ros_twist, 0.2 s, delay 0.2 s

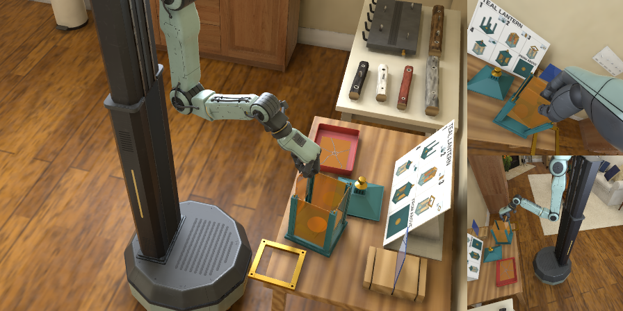R 507 -137 274, 7 -1 -100, 96 -25 7, 0, tips 19 45 148, 31 61 150, 9 61 150, -13 52 68. Base. Camera 619 -1318 1517, -20 68 -71, 96 27 -1

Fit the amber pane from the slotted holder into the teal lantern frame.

twist: {linear: {x: -0.004, y: -0.002, z: -0.133}, angular: {x: 0.00, y: 0.00, z: 0.00}}
gripper: {position: 0.000}
thumb: {thumb_x: 0.000, thumb_y: 0.000, thumb_z: 0.000}
index: {index_x: 0.000, index_y: 0.000, index_z: 0.000}
middle: {middle_x: 0.000, middle_y: 0.000, middle_z: 0.000}
ring: {ring_x: 0.000, ring_y: 0.000, ring_z: 0.000}
cmd_vel: {linear: {x: 0.000, y: 0.000}, angular: {z: 0.00}}
